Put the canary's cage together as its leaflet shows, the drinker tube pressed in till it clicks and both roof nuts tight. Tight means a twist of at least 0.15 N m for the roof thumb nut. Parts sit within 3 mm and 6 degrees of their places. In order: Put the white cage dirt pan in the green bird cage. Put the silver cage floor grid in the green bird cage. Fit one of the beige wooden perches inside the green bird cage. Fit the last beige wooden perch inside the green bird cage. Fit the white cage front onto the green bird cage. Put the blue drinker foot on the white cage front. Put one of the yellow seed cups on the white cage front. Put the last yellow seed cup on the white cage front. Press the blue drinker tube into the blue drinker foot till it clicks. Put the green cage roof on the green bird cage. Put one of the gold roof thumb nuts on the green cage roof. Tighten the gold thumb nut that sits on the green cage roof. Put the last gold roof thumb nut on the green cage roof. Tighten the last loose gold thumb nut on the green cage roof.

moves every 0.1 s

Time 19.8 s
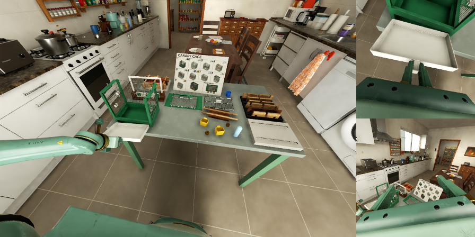C546 R560484328457508590584468543110e626534257 L418636341506582557599500490015e365553272 E510547

L501499504
L500498501
L500498500502500500500
L500500500505500500500
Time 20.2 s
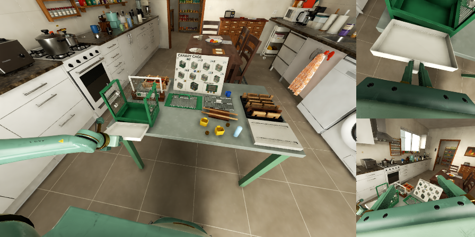C546 R560484328457508590584468543110e626534257 L418635342505582557599501489015e366554273 E510547

L501504500507500499500
L503507499508500498500
L504509499508500499500
L503509500507500499500
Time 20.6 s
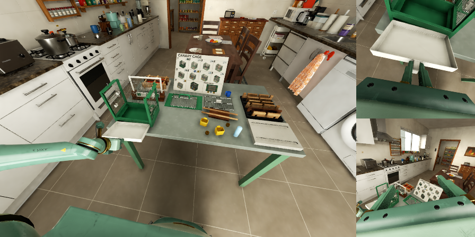C546 R560484328457508590584468543110e626534257 L419638342506576565599501490015e366557273 E510547

L503505500504500499500
hold
hold
hold
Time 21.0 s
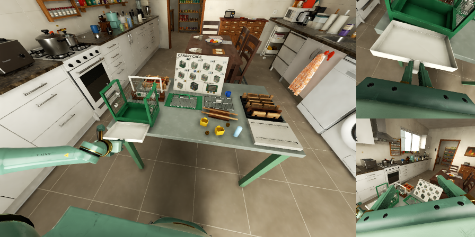C546 R560484328457508590584468543110e626534258 L420640342506573568600501491015e367558273 E510547

L501500500501502500500
L501502501502502500500
L501503501502502500500
L500504502503502500500
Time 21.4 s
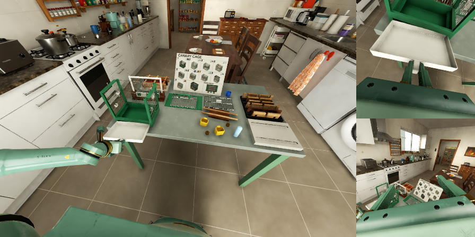C546 R560484328457508590584468543110e626534258 L419641342507571570599501490015e367559273 E510547

L500504502503502499500
L501504503503502500500
L501504503502502500500
L501504503503502500500
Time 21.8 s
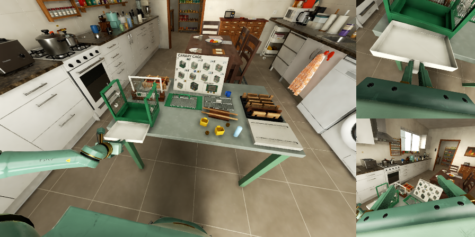C546 R560484328457508590584468543110e626534258 L419643344509568573599500488015e367560272 E510547

L500504503503502500500
L500504503502502500500
L500504504502503500500
L500504504502502500500
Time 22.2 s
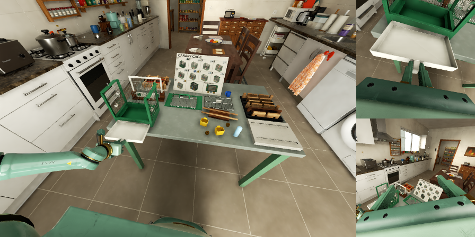C546 R560484328457508590584468543110e626534258 L419644345510565575599500486015e368562272 E510547

L500503504502502500500
L499503504502502500500
L500503504502502500500
L499504503502502500500
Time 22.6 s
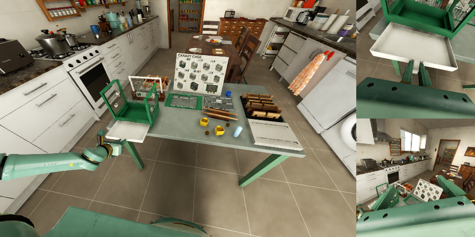C546 R560484328457508590584468543110e626534257 L418646347512562577599500484015e368563272 E510547

L499503502502502500500
L500502501
hold
L500500500
hold
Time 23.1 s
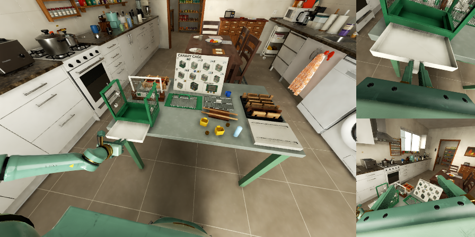C546 R560484328457508590584468543110e626534258 L418647347513561578599500483015e368564272 E510547

L500500501
L501503508502501500500
L502506517504502500500
L503505524e510509513
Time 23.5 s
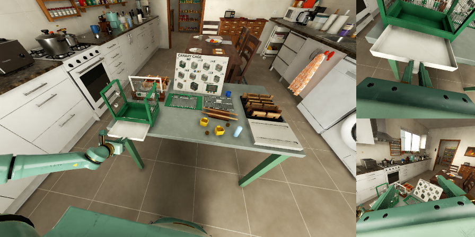C546 R560484328457508590584468543110e626534258 L418648352515558580598501481015e370566273 E510547

L505502528502501500500
L506500530
L506500530
L506499530
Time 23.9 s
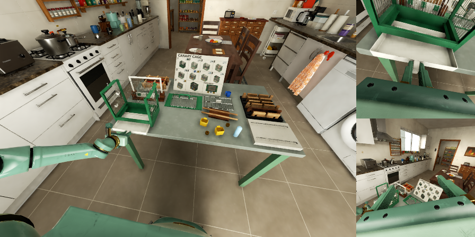C546 R560484328457508590584468543110e626534257 L420649365515557581598501481015e375570280 E510547

L505499528
L505499525
L505498522
L504497519
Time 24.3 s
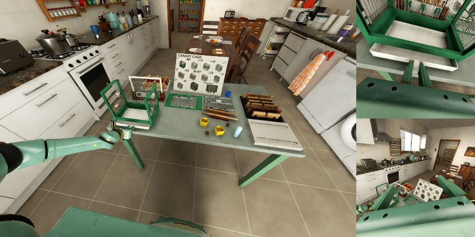C546 R560484328457508590584468543110e626534257 L422650375515558580598501481015e380572286 E510547

L504497517
L503497515
L503498511
L502497506
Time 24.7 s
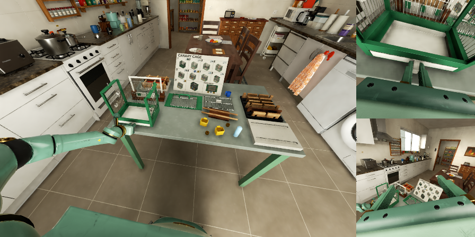C547 R560484328457508590584468543110e626534257 L423650380514558580598501482015e383573289 E510547

hold
L501497500
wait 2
L501497501
L501497502
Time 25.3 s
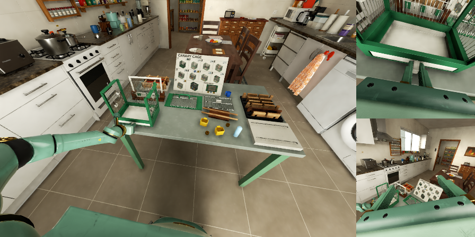C546 R560484328457508590584468543110e626534257 L423649381515558580598501482015e383573290 E510547

L502497503
hold
L501498501
hold
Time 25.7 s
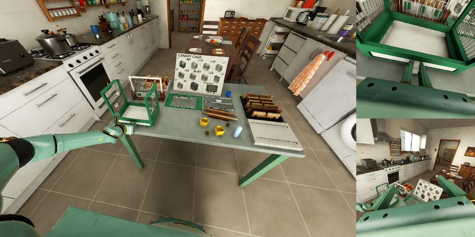C546 R560484328457508590584468543110e626534257 L423649381514558580598501482015e384573290 E510547

hold
hold
L500499499501500500500
hold
hold
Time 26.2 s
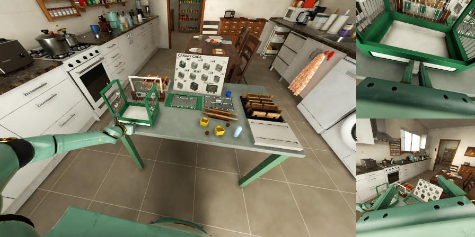C547 R560484328457508590584468543110e626534257 L423650381514557581598501482015e384573290 E510547

hold
L501499500500500500523
hold
hold
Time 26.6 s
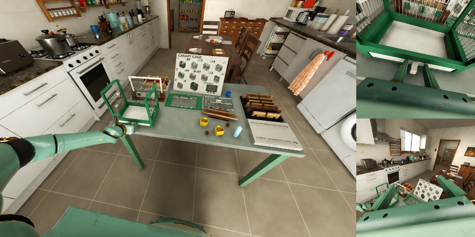C546 R560484328457508590584468543110e626534257 L423649381514558580598501482038e384573290 E510547

L499500499
hold
L499494495
L498486489500501500500
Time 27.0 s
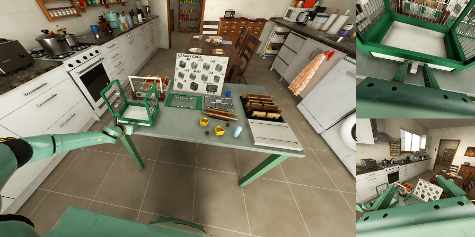C546 R560484328457508590584468543110e626534257 L423648380515558580598501482038e383572289 E510547

L497478482
L497472477500500500506
L505470471
L517473465499498500500
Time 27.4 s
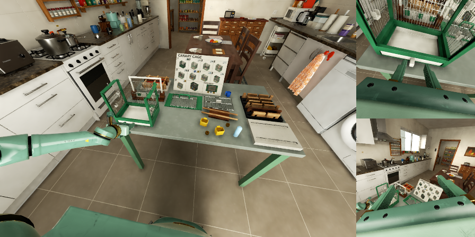C546 R560484328457508590584468543110e626534257 L424636369514558580598501482044e375565284 E510547

L532481464499497500500
L544489466498496500504
L554494474498496500500
L559494484498496500503
